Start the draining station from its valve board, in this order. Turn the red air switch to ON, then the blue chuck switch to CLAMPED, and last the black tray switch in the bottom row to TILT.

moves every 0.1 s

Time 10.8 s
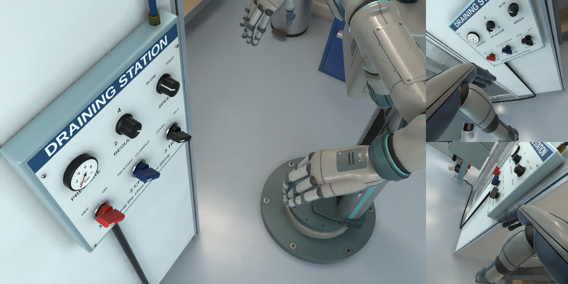C556 R535665437499600500420499440093t515490622i521603619m504605623r487605619l472601598e571624538 L546653326500600501599500488093t515510622i521397619m504395623r487394619l472398598e561612403

hold
L499500500
L497503499502499500500
L492507497504497499500e498501495
L486513494506495499500e498502492
L481518493509493499500e496503488
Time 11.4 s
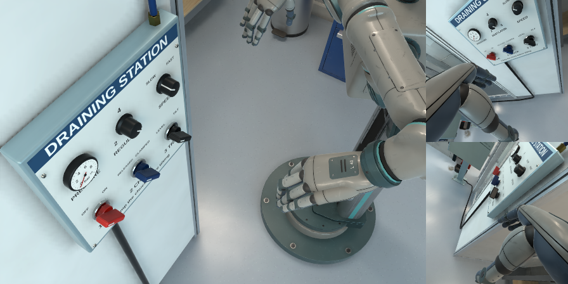C556 R535665437499600500420499440093t515490622i521603619m504605623r487605619l472601598e571624538 L542656325501600506600500492093t515510622i521397619m504395623r487394619l472398598e560612401

L476522493511491498500e494504485
L470527492513489498500e494505483
L466531493515488499500e494507480
L461533495518486499500e493509478
L458535496520483499500e493510477
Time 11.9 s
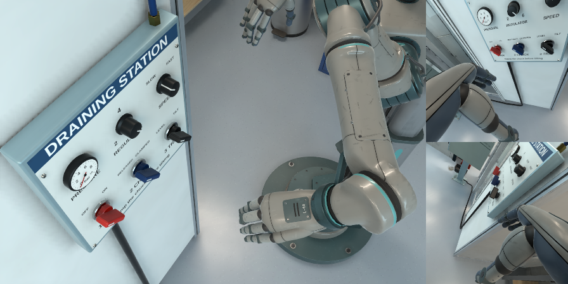C556 R535665437499600500420499440093t515490622i521603619m504605623r487605619l472601598e571624538 L526670323500594533599496512093t515510622i521397619m504395623r487394619l472398598e557616391

L454538498522481500500e494512476
L451538500524480501500e494513475
L449535503526478501500e495514475
L449531504528477501500e496514476
L450527505529477501500e497515477
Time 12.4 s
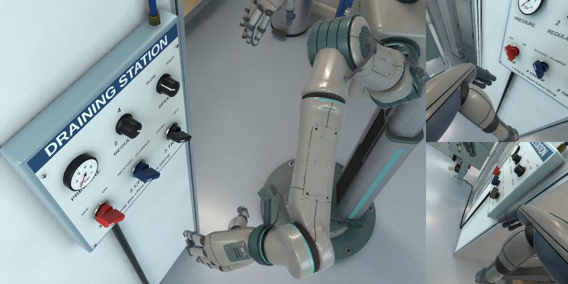C556 R535665437499600500420499440093t515490622i521603619m504605623r487605619l472601598e571624538 L499688324481569570588481543093t515510622i521397619m504395623r487394619l472398598e554623377

L452522504530477502500e498515478
L454518503531476502500e500514479
L457512501531477502500e501513481
L460508500531479502500e502513482
L466505497529481502500e502512485
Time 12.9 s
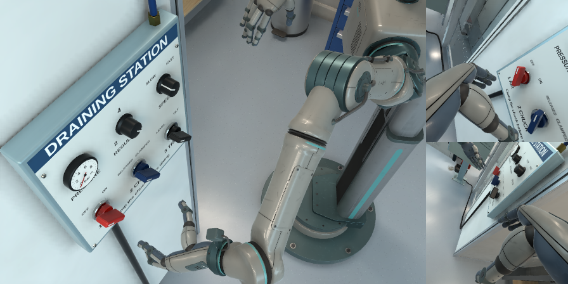C556 R535665437499600500420499440093t515490622i521603619m504605623r487605619l472601598e571624538 L476695326451527583570456556093t515510622i521397619m504395623r487394619l472398598e553631365

L472503495526483501500e502511487
L477501494524485501500e502509489
L482500495520487501500e502507491
L486500495516490501500e502505493
L491499497511494501500
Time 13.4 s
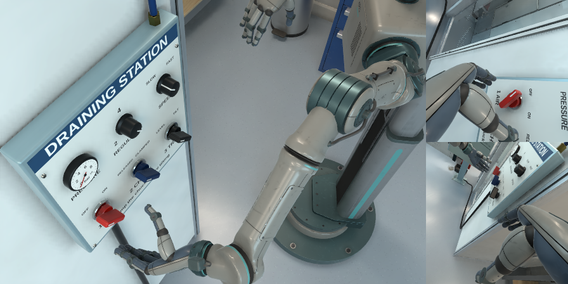C556 R535665437499600500420499440093t515490622i521603619m504605623r487605619l472601598e571624538 L461695322429489569557433548093t515510622i521397619m504395623r487394619l472398598e554636359

L496499498506497501500
L499500499
hold
hold
L497501502t500492500i500507502m500508500r500508500l500506503
L494501504t500488500i500511503m500512500r500512500l500508504
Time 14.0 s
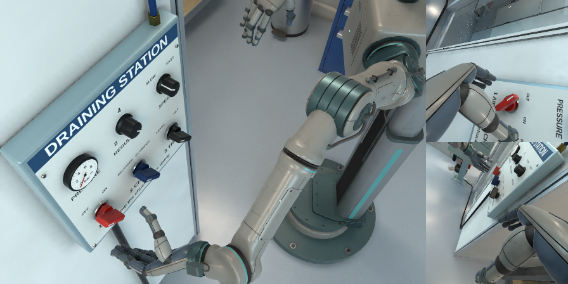C556 R535665437499600500420499440093t515490622i521603619m504605623r487605619l472601598e570624538 L460694322427485567556431546093t515509622i521398619m504396623r488396620l472399599e554637359

L491501507t500488500m500512500r500511500l500508504
L489501508t500489500i500508502m500512500r500510500l500506503
L488501508t500488500i500512501m500512500r500511500l501506503
L488501508t500489500i500517501m500512500r500511500l501508503
L488500508m500512500r500510500l501510503
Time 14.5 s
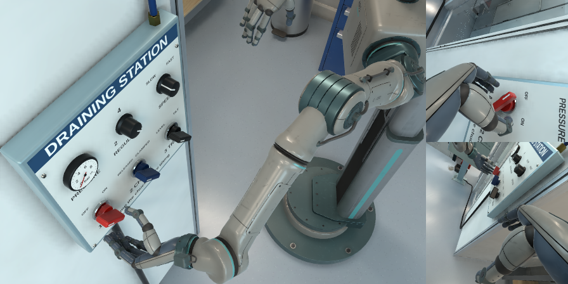C556 R535665437499600500420499440093t515490622i521603619m504605623r487605619l472601598e571624538 L455695325427485567556431546063t515492622i521413623m504414623r488413620l472410604e551639361

L490500507t500495500i500512500m500512500r500511500l500511503
L492500506t500496500i500512500m500512500r500512500l500511502
L494500504t500495500i500513500m500513500r500513500l500511502
L496500502t500493500i500513499m500513500r500513500l500512501
L498500501t500492500i500507500m500508500r500513500l500514500
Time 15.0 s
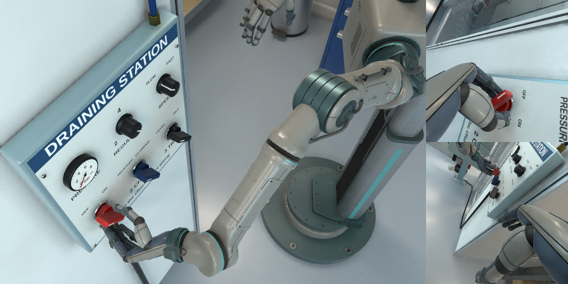C556 R535665437499600500420499440093t515490622i521603619m504605623r487605619l472601598e570624538 L450695329427485567556431546031t515482622i521436623m504435623r488432620l473428608e549640362

Lt500491500i500505499m500506500r500507500l500510500
Lt500488499i500499500m500500499r500505499l500506500
Lt500487499
Lt500496499i500503500m500503499l500505500
Lt501489495i499510498m500507498r500503499
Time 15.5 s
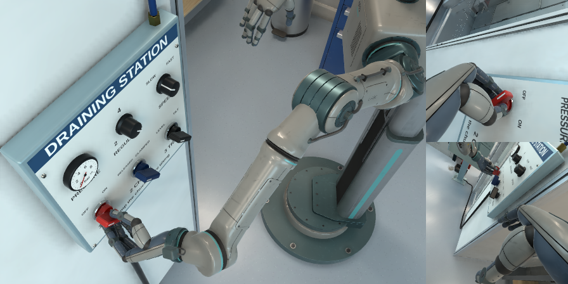C556 R535665437499600500420499440093t515490622i521603619m504605623r487605619l472601598e571624538 L450695329427485567556431546015t515467622i521437623m504437623r487439620l472438608e549640362

L500500500496500502500t503481490i499516496m500510497r501504499
L500500500491500506500t505469482i499522492m501513494r501506498
L501499500484500511500m501511495
L501498501479500515500t504467482i497523491m501514495l500504499e508501490
L501496501474500518500t502466481
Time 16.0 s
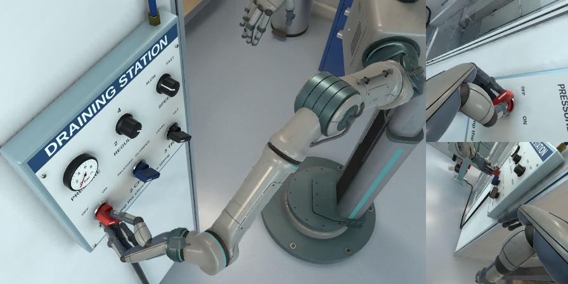C556 R535665437499600500420499440093t515490622i521603619m504605623r487605619l472601598e571624538 L450695329429490569564451559009t518466620i527442622m505442622r488443618l472443607e551640360

L502496501471500521500r500501500
L502497502468500523500
L502498503465500524500i496524490r500502499
L502499504464501524500
L502500504464501524500
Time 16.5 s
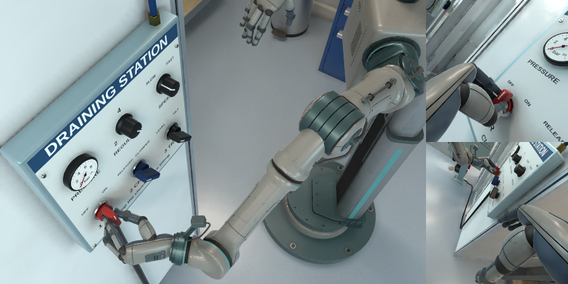C556 R535665437499600500420499440093t515490622i521603619m504605623r487605619l472601598e570624538 L450694330430504571570520568008t518465620i521440622m504444623r488446618l472447607e552647354

L503502504465501523500
L502503504467501522500t500468481m501511495
L502504504470501520500
L502504504474501517500
L501505503479501513500
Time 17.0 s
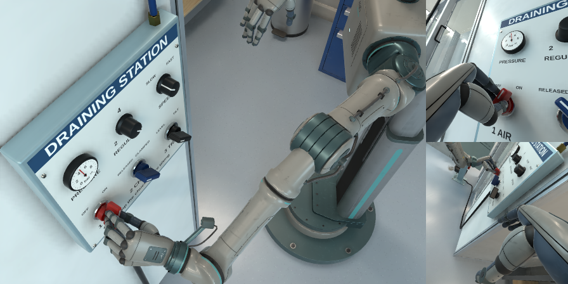C556 R535665437499600500420499440093t515490622i521603619m504605623r487605619l472601598e571624538 L451694330426515565552574543008t519464620i519439622m505444623r488446617l472447607e550659352

L501505502485501509500t498468482
L500504502491501505500
hold
hold
hold
